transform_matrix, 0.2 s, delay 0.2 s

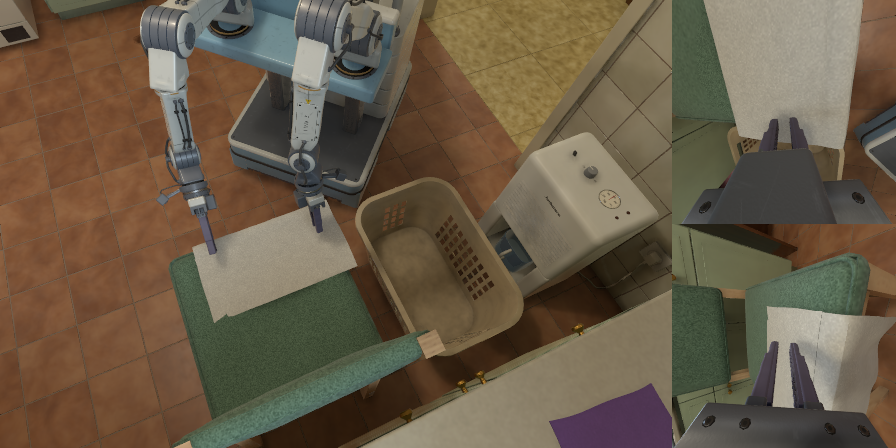R 854 19 545, 64 52 -56, -44 -35 -83, 16. L 687 242 539, 20 22 -96, -67 -68 -29, 16. Camera 1167 431 1606, -42 -12 -90, -36 93 4
right matrix: 0.627 -0.441 0.642 0.854 -0.779 -0.352 0.519 0.019 -0.002 -0.826 -0.564 0.545; gripper: 0.016
left matrix: 0.713 -0.673 0.197 0.687 -0.701 -0.680 0.216 0.242 -0.011 -0.292 -0.956 0.539; gripper: 0.016

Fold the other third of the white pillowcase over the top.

right matrix: 0.602 -0.476 0.640 0.849 -0.798 -0.355 0.487 0.032 -0.004 -0.804 -0.594 0.546
left matrix: 0.711 -0.695 0.105 0.709 -0.703 -0.703 0.104 0.244 0.002 -0.148 -0.989 0.538
